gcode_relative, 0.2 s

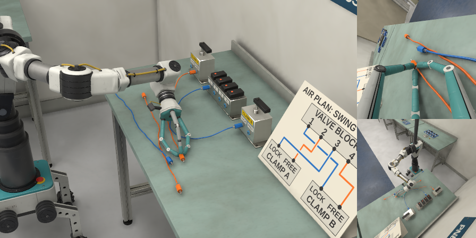R 549 -695 891, -11 -88 -46, 6 45 -89, 9, tips 0 -12 200, 10 2 199, -10 2 199. Base. Camera 64 -1983 1947, 29 78 -56, 93 -36 -1

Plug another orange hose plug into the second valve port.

G91 G1 X0.0 Y0.0 Z0.0 A0.0 B0.0 C0.0 S0.0
M100 (thumb) 0.0 3.2 -1.2
M100 (index) -3.8 -2.8 -1.9
M100 (middle) 4.0 -2.7 -1.6
